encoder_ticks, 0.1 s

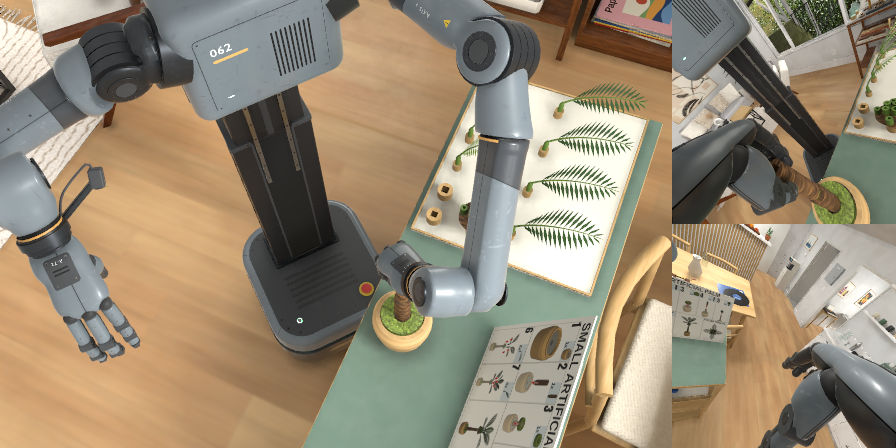R joints -7 73 41 120 -101 92 -163, 424 -361 556, 0 0 -100, 100 0 0, 96, tips 17 -13 122, 29 106 123, 6 107 125, -18 107 121. L joints 97 34 -126 69 -28 80 33, 482 71 300, -2 -1 -100, 99 14 -2, 19, tips 17 -29 123, 25 -63 124, 6 -64 124, -14 -43 57. Torso joints 937. Base. Camera 867 -143 1417, -43 12 -89, 42 90 -8
1964,2878,2520,3414,898,3100,188,96,17,-13,122,29,106,123,6,107,125,-18,107,121,3149,2434,619,2835,1730,2962,2422,19,17,-29,123,25,-63,124,6,-64,124,-14,-43,57,937,0,0,2048

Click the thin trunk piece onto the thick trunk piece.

1964,2878,2520,3414,898,3100,188,96,17,-13,122,29,106,124,6,107,125,-18,107,121,3143,2430,618,2829,1729,2958,2420,4,19,-46,118,24,-55,122,6,-54,120,-13,-43,57,937,0,0,2048
